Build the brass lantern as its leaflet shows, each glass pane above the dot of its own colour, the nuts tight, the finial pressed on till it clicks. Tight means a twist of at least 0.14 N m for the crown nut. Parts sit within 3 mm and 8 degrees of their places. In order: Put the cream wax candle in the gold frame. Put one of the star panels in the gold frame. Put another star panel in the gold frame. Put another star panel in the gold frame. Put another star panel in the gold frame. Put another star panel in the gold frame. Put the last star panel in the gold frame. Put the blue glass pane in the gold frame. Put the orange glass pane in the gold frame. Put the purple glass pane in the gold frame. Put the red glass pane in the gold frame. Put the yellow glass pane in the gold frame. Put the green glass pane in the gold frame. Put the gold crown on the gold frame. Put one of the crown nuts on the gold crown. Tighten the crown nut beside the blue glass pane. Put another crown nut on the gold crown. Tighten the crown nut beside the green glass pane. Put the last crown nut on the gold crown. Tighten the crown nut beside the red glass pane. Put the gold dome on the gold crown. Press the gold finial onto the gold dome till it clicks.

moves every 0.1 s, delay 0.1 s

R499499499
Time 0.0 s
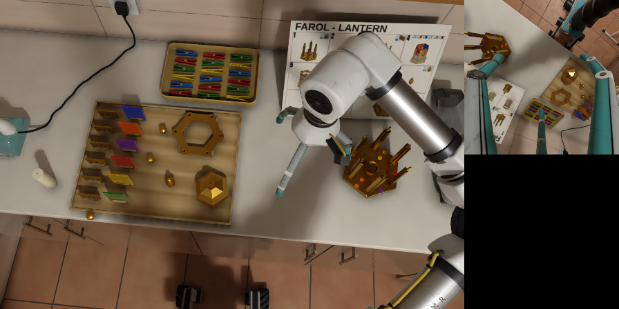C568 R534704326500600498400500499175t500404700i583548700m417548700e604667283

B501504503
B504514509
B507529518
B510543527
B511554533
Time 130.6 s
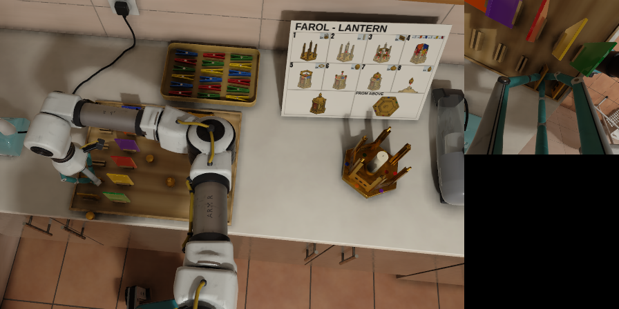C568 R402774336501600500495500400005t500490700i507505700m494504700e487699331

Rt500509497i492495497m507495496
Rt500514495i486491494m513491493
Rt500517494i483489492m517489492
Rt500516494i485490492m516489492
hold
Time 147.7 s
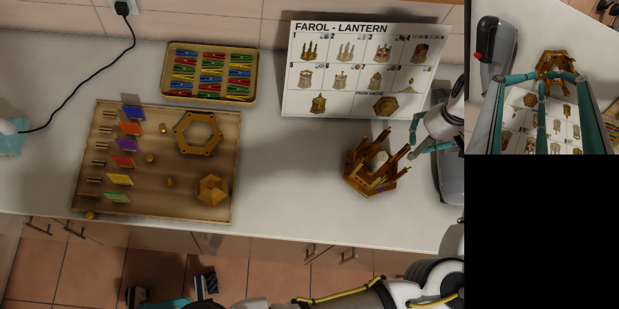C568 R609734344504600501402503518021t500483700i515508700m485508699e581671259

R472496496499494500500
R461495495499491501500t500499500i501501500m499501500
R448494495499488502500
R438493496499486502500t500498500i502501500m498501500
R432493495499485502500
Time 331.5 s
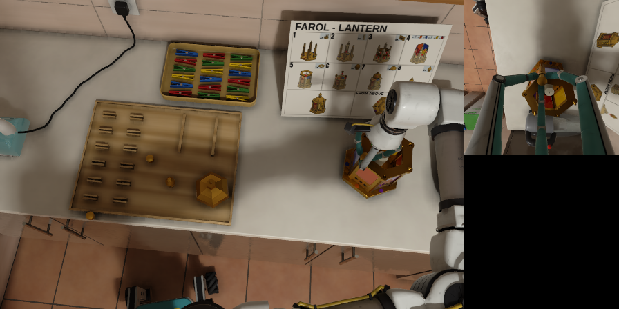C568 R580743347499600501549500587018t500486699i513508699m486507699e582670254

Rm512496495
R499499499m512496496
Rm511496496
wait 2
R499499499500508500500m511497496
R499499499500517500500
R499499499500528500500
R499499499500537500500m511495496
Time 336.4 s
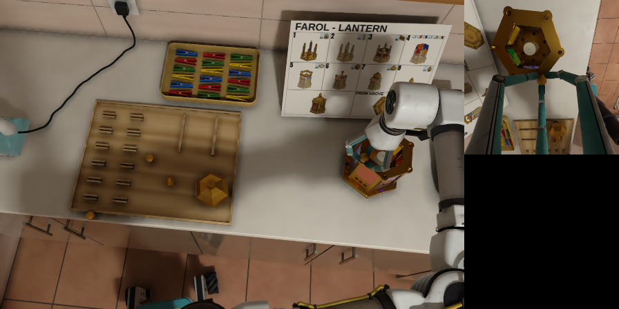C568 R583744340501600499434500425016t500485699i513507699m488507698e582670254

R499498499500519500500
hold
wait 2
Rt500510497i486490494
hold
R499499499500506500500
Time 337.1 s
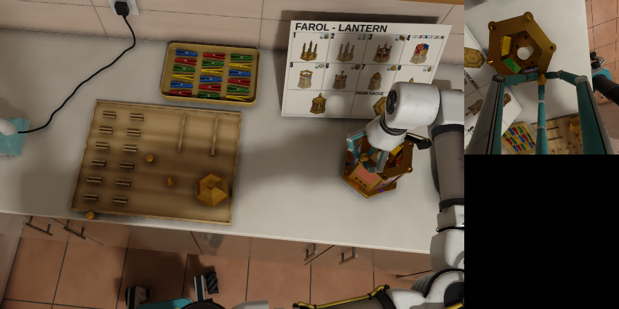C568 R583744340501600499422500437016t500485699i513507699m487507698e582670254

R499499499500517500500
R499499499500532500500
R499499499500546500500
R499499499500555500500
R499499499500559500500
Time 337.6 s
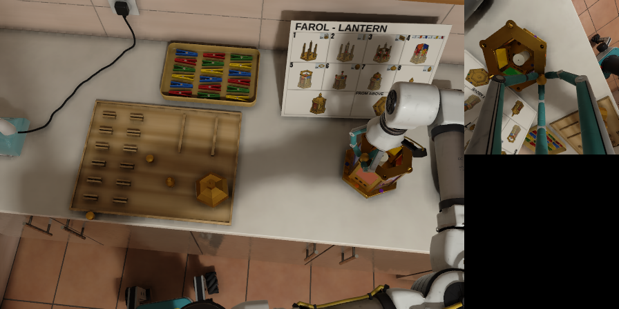C568 R581744340500600499402500479016t500485699i513506699m488507698e582670254

R499499499500557500500i486491494m509490496
R498499499500553500500
R498499499500545500500
R499499499500536500500i487491494
R499499499500525500500
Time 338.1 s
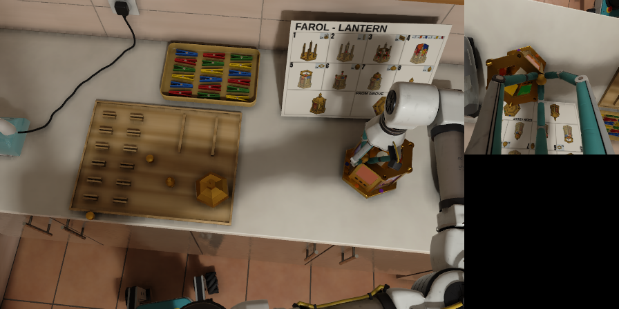C568 R578744342499600499413500549016t500485699i513506698m487506698e582669254

R499499499500514500500
hold
hold
hold
R499499499500511500500
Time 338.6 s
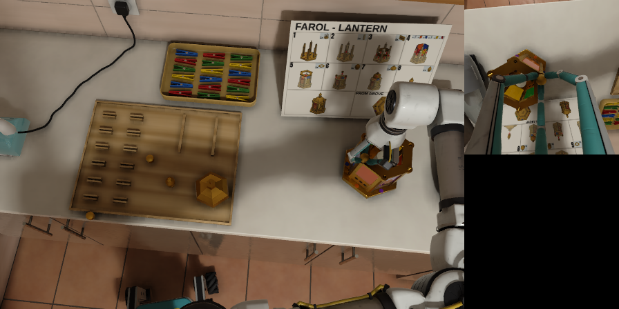C568 R578744343499600499419500559016t500485699i513506698m487506698e582669254

R499499499500524500500
R499499499500536500500i488490495m510492496
R499498499500542500500
R499498499500541500500
R499499499500535500500t500508497i491493496m507494497
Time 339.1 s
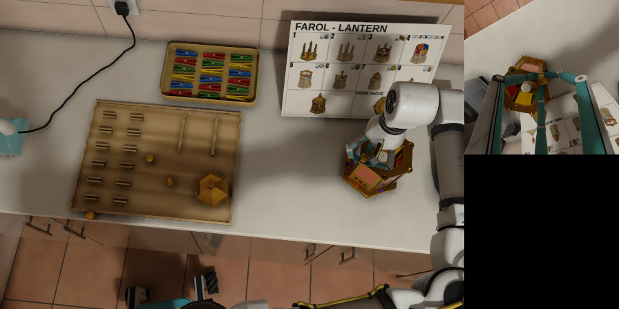C568 R578744345499600499454500589016t500485699i513506698m487506698e582669254

R498499499500523500500t500503499i497498499m502498499
Rt500499500i500501500m499500500
Rt500499500i501501500m499500500
Rt500498500i502501500m498501500
Rt500498500i502501500m498501500
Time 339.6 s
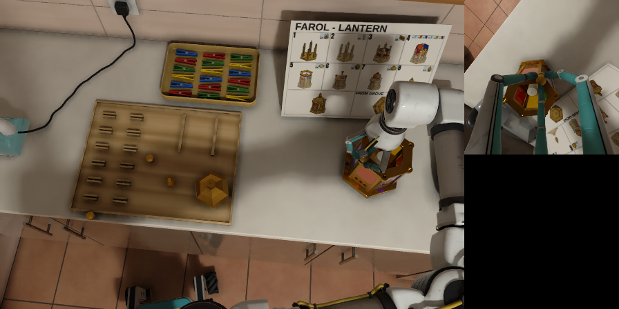C568 R578744346499600499473500596021t500482699i515507698m485507698e582669255

Rt500496500i504503500m496503500
Rt500496500i504503500
Ri503503501m497503501
Rt500498500i502502501m498502501
R499498499500498500500
R499498499500487500500
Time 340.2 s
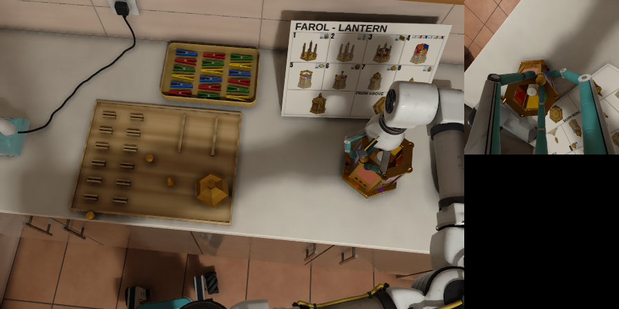C568 R578744346499600499473500596032t500477699i520511699m481511699e582669255

R499498499500473500500
R499498498501454500500
R499497498501440500500
R499497498500431500500e501504500
R499497498500428500500i500501500
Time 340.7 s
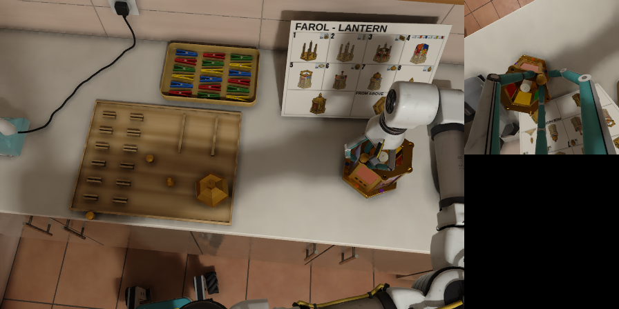C568 R578744343499600499427500569033t500477699i520511699m480511699e582669254

R499498499500427500500
R500498499500426500500
R499497499500426500500
R499497498500426500500
R498498498500426500500
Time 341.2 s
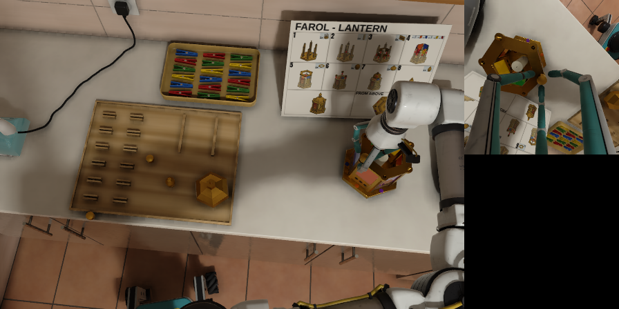C568 R581743340500600498405500470033t500477699i520512699m480511699e582670254

R499498499501426500500
R499498499501427500500
R499498499501427500500
R499499498500427499500
R498498499500426500500
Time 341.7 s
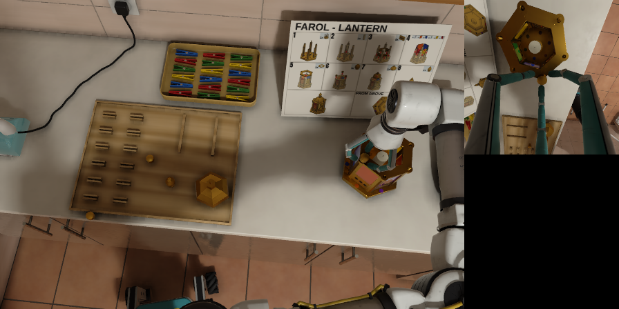C568 R585743341501600500479500402033t500477699i520512699m480511699e582669254

R498498499500426500500
R499498499500426500500e501504502
R499499498500426500500e500504501
R499499498500426500500e500504501
R499499499500426500500
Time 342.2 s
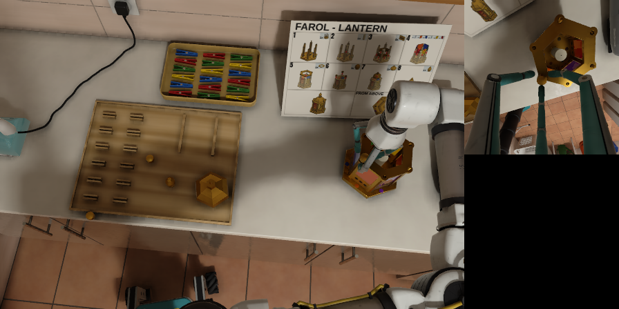C568 R586743345501600501576500435033t500476699i520512699m480511699e582670254

R499499499500427500500
R499498499500427500500
R499498499500427500500
R499498498500426500500
R498498499500428500500
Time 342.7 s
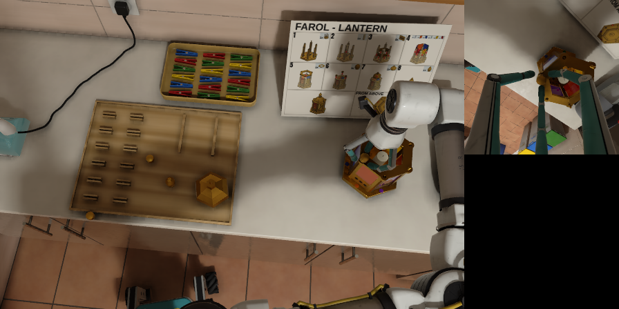C568 R584743348500600501594500534033t500476699i520512699m480511699e582670254

R498498499500439500500
R498498499500454500500t500502500i499499500m501500500
R499499498500472500500i496497499m504498499
Rt500506498i490494497m509495497
Rt500501500i499499500m501500500
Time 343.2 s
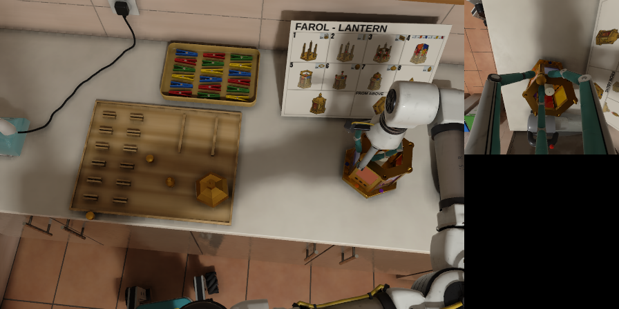C568 R580743348499600501547500588028t500478699i517510699m483510699e582669254

Rt500504499i496498499m504498499
Rt500507499i492495498m508495498
Rt500511497i487493495m513492496
Ri488493496
Rt500509498i487493496m512493496
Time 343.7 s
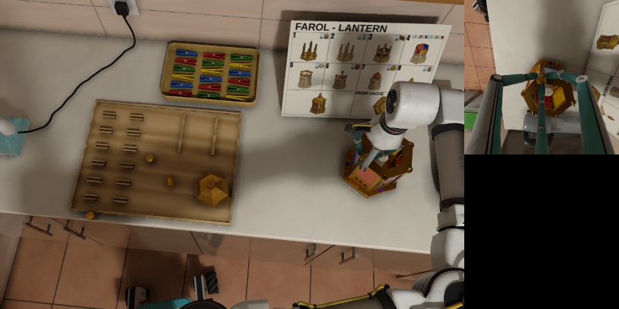C568 R580743348499600501546500589017t500484698i512508698m488508698e582669254

hold
Rm512492496
Ri488492495
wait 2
R499498499500513500500
R499498499500528500500
R499499499500544500500
R498499499500552500500
R498498499500549500500i486495495m511491495
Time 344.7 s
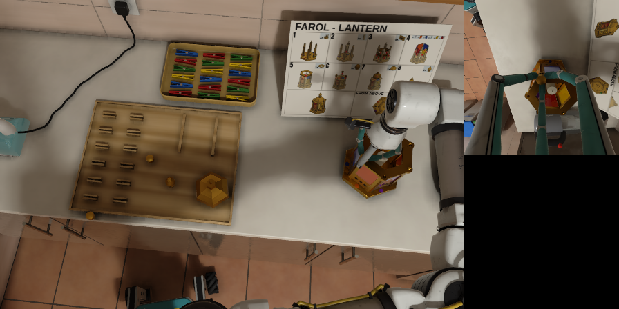C568 R582743348499600501572500569017t500484698i513506698m488508698e582669254

R498498499501541500500
R498498499501526500500
hold
hold
hold
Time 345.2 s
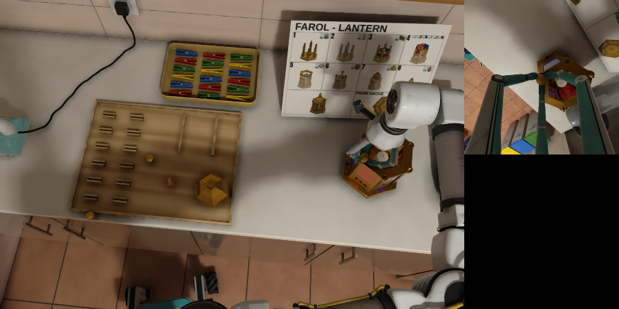C568 R584743348500600502595500531017t500485698i513506698m488508698e582669254

hold
R499498499500510500500
R499498499500521500500i486496495m512490495
R498498499500530500500
R498498499500531500500
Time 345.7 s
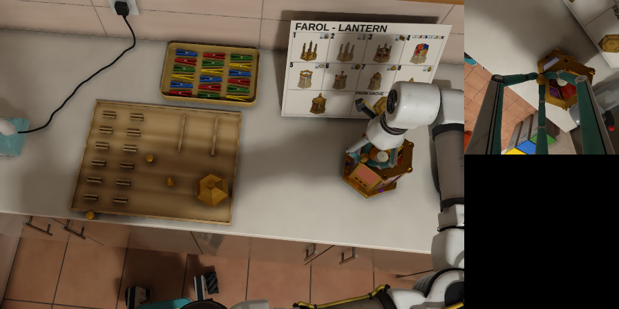C568 R584743348500600501599500517017t500485698i512507698m487508698e582669254

R498498499500523500500
hold
hold
hold
hold
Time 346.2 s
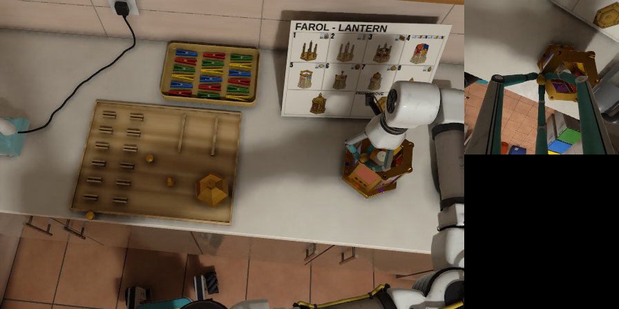C568 R585743347500600501600500492017t500485698i512508698m487508698e582669254

R499498499500513500500
R499498499500528500500
R499498499500544500500
R498498499500551500500
R498498499500549500500i488494495
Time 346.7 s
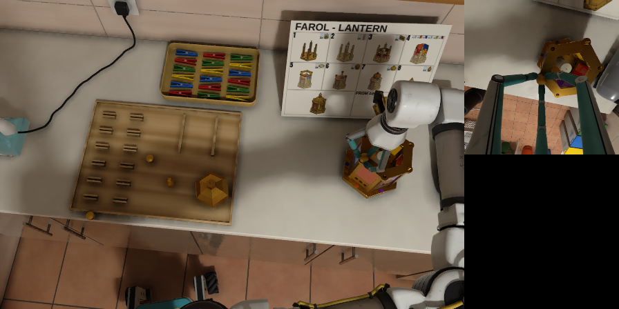C568 R586743346501600501589500454017t500485698i512508698m487508698e582669254

R498498499500541500500
R499498499501526500500
hold
hold
R498498499500501499500i487494496m513491495
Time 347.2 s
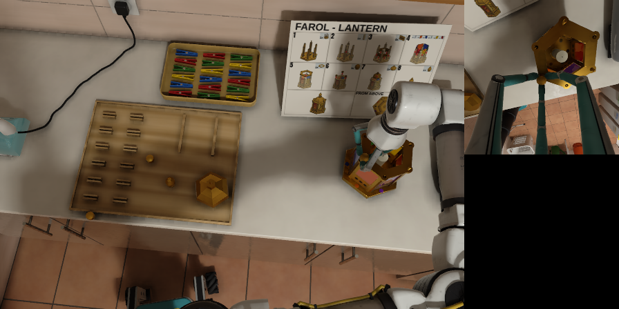C568 R587743345501600501565500424017t500485698i512508698m487508698e582668254

hold
hold
hold
R499498499500513500500
R499498499500528500500
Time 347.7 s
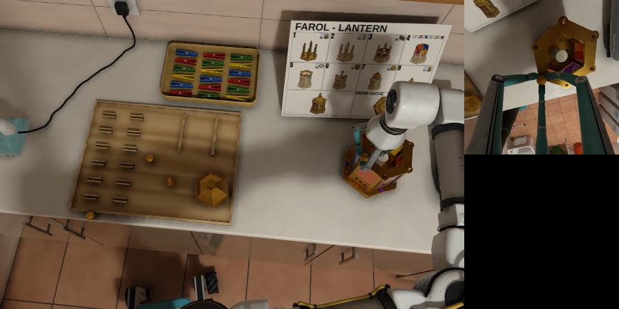C568 R587743344502600501563500423017t500485698i512508699m487508698e582669254

R499498499500544500500
R499498499500552500500
R499498499500549500500
R499498499500541500500m514492494
R498498499501526500500
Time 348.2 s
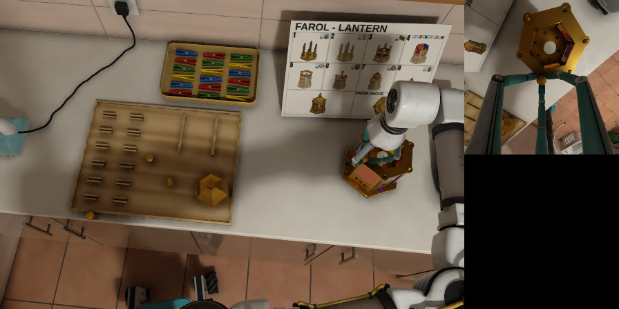C568 R586743342502600499504499400017t500485698i512508699m487508698e582668254

hold
hold
R499498499
Ri486495495m512490495
hold
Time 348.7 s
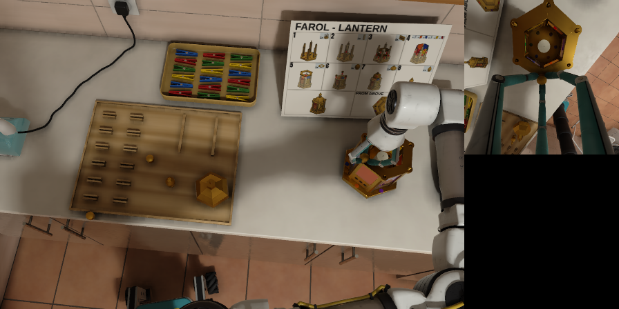C568 R586743341501600500492500400017t500485698i513507699m488509698e582668254

R499498499500507500500
R499498499500520500500
R499498499500536500500
R499498499500548500500
R499498499500551500500e500505502
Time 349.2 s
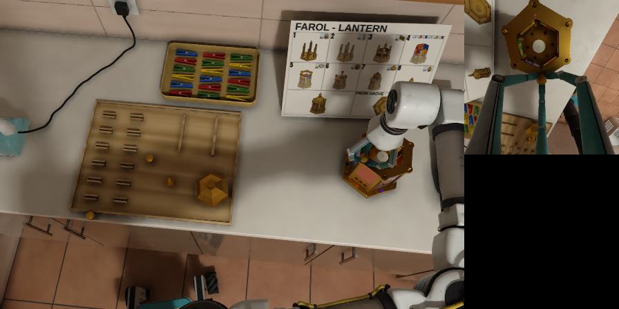C568 R585743341501600499461500408017t500485698i513508699m488508698e582668254

R499498499500546500500
R499498499500534500500
R499498499500519500500
hold
hold
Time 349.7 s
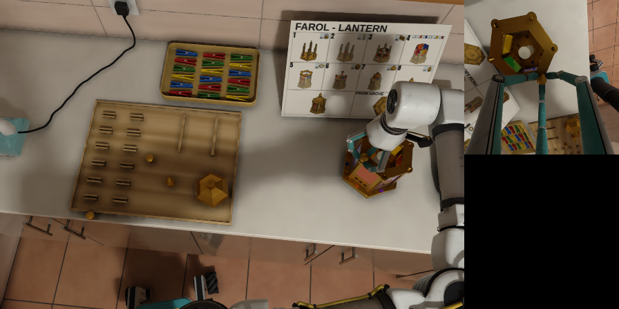C568 R583743340501600499424500435017t500485698i513508699m488508698e582669254

hold
R499498499500514500500
R499498499500528500500
R499498499500544500500
R499498499500551500500
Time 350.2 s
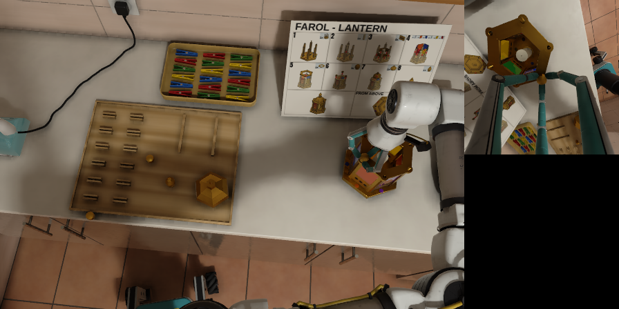C568 R582743340500600498410500456017t500485698i513508699m488508698e582669254

R499498499500549500500
R499498499500541499500
R499498499500526499500
hold
Rt500507498i485495495m513491495
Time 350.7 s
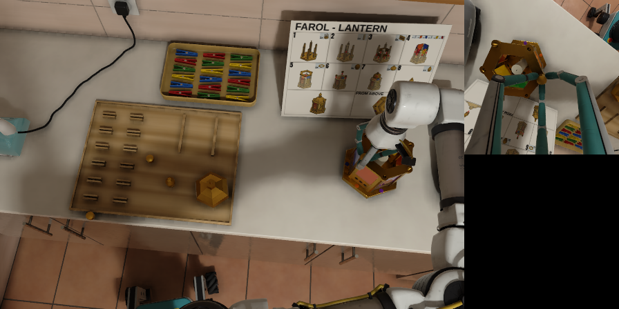C568 R580743341500600498400500506017t500485698i513508699m488508698e582669254

hold
hold
R499498499500514500500
R499498499501528500500
R499498499501544500500
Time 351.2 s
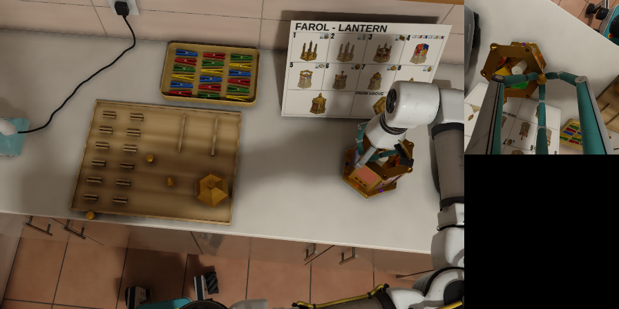C568 R580743341500600498401500514017t500485698i512508699m488508698e581669254

R499498499501551500500
R499498499500549500500
R499498499500541500500
R499498499500526500500
hold
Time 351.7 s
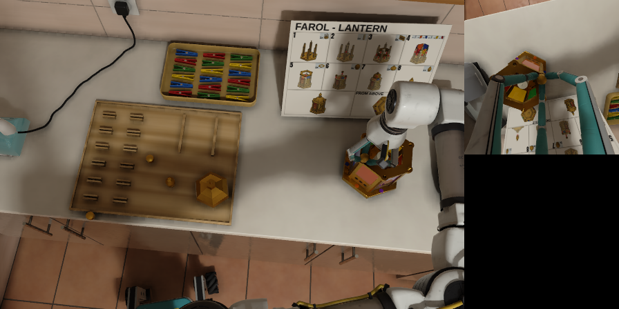C568 R578743343499600499430500571017t500485698i512508699m488508698e581668254

hold
R499498499500501500500
hold
hold
R499498499500513500500
R499498499500525500500i486494495m512492495
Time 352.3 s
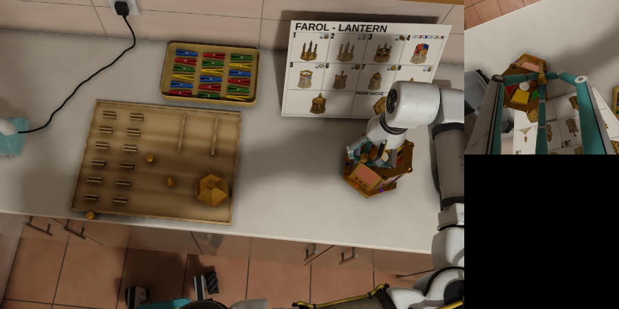C568 R578743344499600499437500577017t500485698i512508699m488508698e581668254

R499498499500535500500
R499498499500536500500t500506498i489495496m509494496
R499498498500526500500t500502499i496499499m503498499
Rt500499500i500501500m499500500
R499498498501505500500t500499500i501501500m499501500
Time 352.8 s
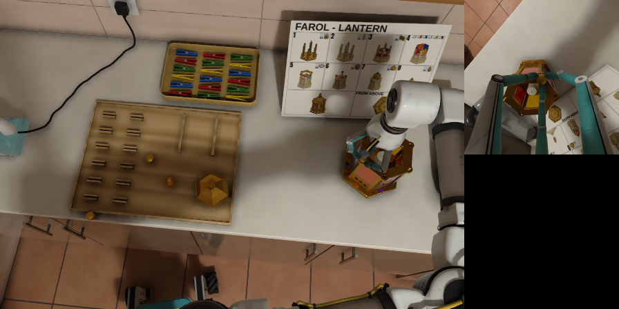C568 R579743345498600499473500596019t500484698i513508699m487509698e581668254

Rt500498500i501501500m498500500
Rt500498500i502501500m498501500
Rt500496500i505503500m496502500
Rt500496501m495502501
Rt500496501
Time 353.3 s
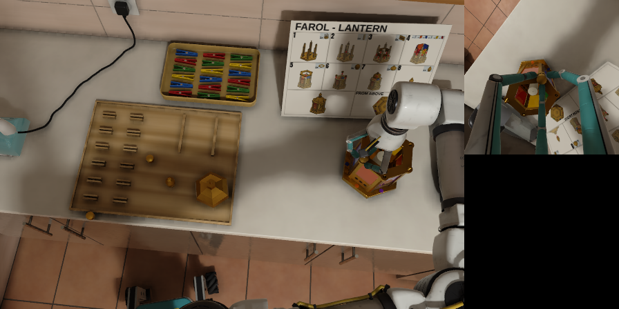C568 R579743345498600500475500597027t500480699i517511699m484510699e582668254

Rm497501501
R498498499500498500500i501500500
R498499499500487500500
R499499499500473499500e501506503
R499499499500454499500
R499498499500440500500
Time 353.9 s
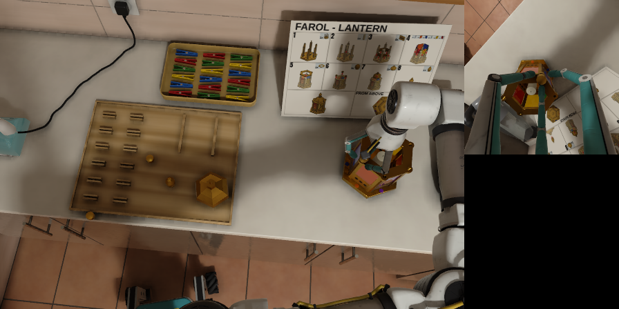C568 R578743345499600500458500591033t500477699i520512699m480512700e582669254

R499498499500431500500
R499499499500427500500
R499499499500426500500
R499498498500426499500
R499498498500426499500
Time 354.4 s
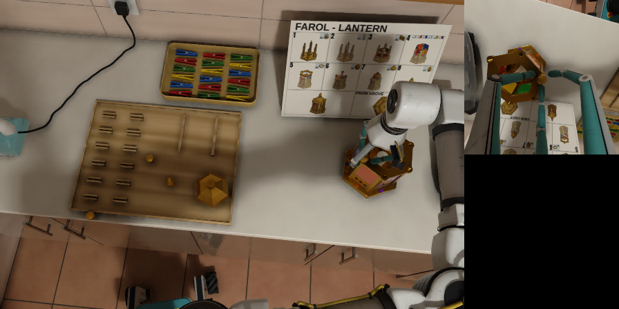C568 R579743342499600499403500524033t500477699i520512699m480512700e582669254

R499498498500426500500
R499499498500426500500
R498499499500426500500
R498499499500426500500
R498498499500426500500
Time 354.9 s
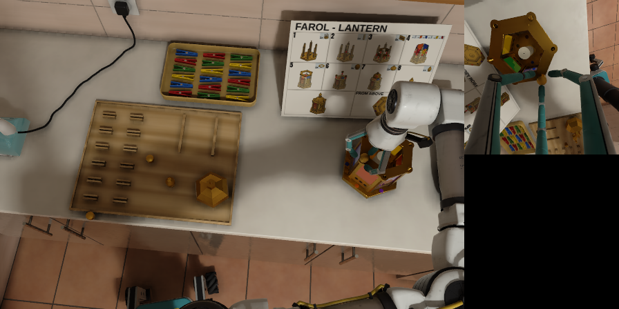C568 R584743340501600499440500420033t500477699i520512699m480512700e582668254

R499498499500426500500e501505501
R499498499500426500500
R499498499501426500500
R499498498500426500500
R499498498500426500500
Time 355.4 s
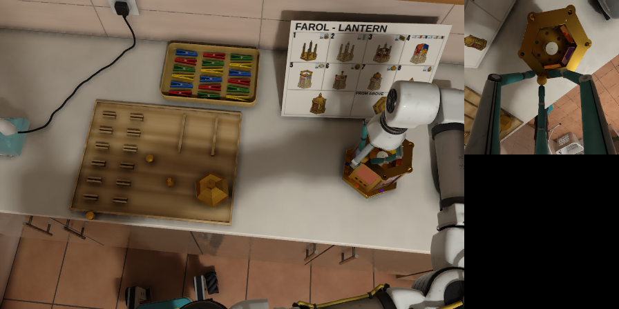C568 R586743343501600500532500405033t500477699i520512699m480512700e582669254

R499498498500427500500
R499499499500427500500
R499499499500426500500
R498498499500426500500
R498498499500426500500
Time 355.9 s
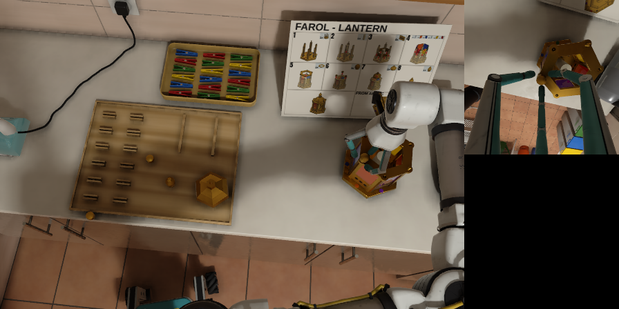C568 R586743347501600501598500481033t500477699i520512699m480512700e582669254

R498498498500426500500
R499499498500428500500
R499499499500439500500
R499499499500454500500t500501500i498499500m501499500
R499498499500472500500t500504499i495497499m506497498
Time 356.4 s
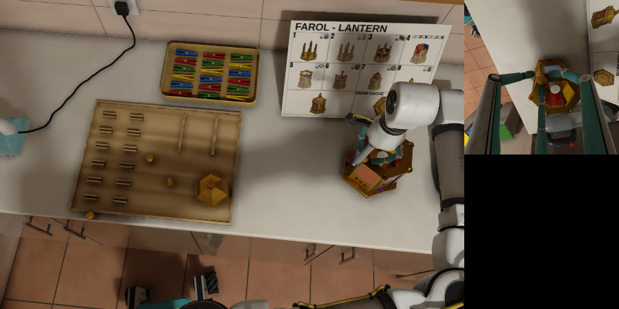C568 R581743348499600501561500579033t500477699i520512699m480512700e582668254

Rt500502500i499499500m502499500
R499498499t500506500i496497500m505497500
Rt500510501i492496501m507496501
Rt500503499i495498499m504497499
Rt500506497i491495496m509495496
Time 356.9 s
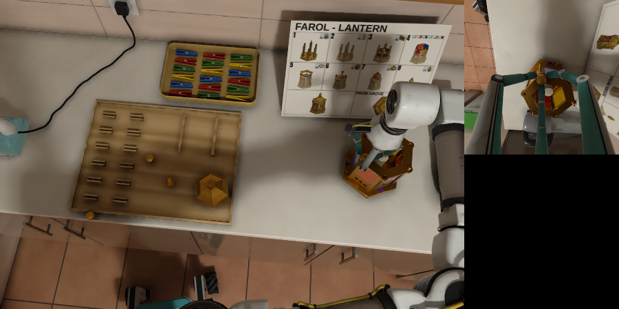C568 R581743348499600501546500589019t500484700i514508700m487508700e582668254

Rt500511495i486492493m514491493
hold
Ri487493495m512492495
hold
hold
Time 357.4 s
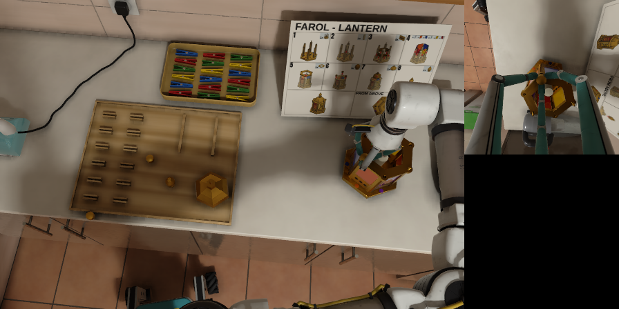C568 R581743348499600501546500589017t500485698i513507698m488507698e582668254

hold
hold
R498497499
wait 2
R498497499500511500500
R498497499500521500500
R498498499500530500500e500505502
R498498499500530500500e500505501
R498497499500522500500
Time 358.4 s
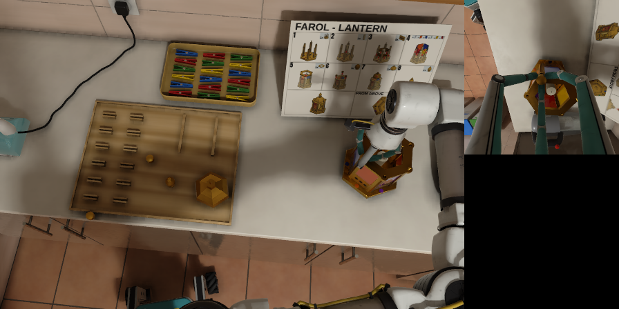C568 R581743348499600501565500576017t500485698i513507698m487507698e582669254

R498497499500512500500
hold
hold
hold
R498497499501514500500
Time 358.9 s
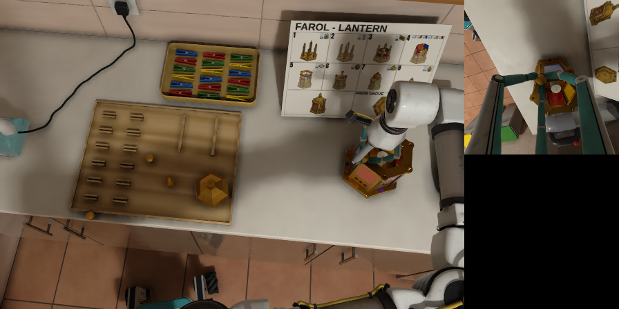C568 R582743348499600501576500565017t500485698i512507698m487507698e582669254

R498497499501528500500i488492496m513491495
R498497499500544500500
R498497499500551500500
R498498499500549500500
R498497499500541500500
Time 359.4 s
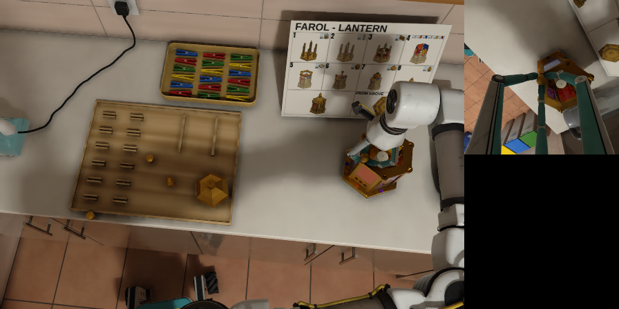C568 R584743348500600501598500522017t500485698i512507699m487507699e582669254

R498497499500526500500
hold
hold
hold
hold
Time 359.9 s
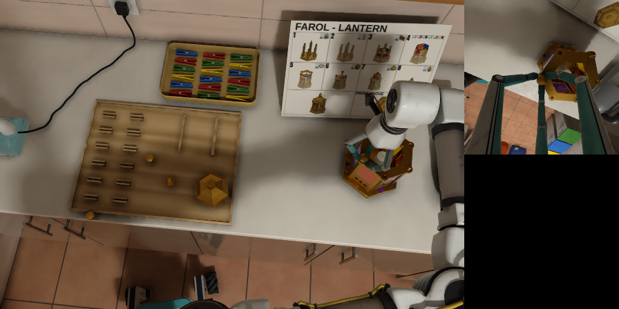C568 R585743347500600501600500492017t500485698i512507699m487508699e582669254

R498498499500513500500
R498498499501528500500
R498497499501544500500
R498497499500551500500
R498497499500549500500t500508497i488491494m513490494
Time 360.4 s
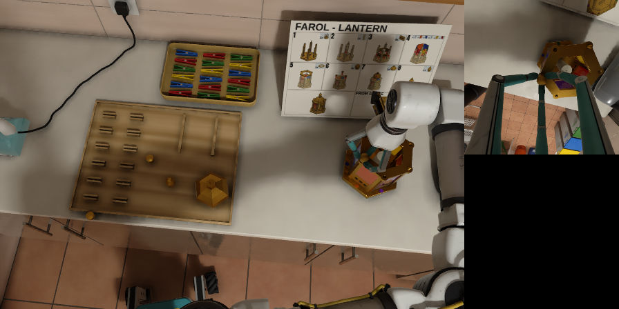C568 R586743347500600501595500467017t500485698i513507699m487508699e582668254

R498498499500541500500
R498497499500526500500
hold
hold
hold
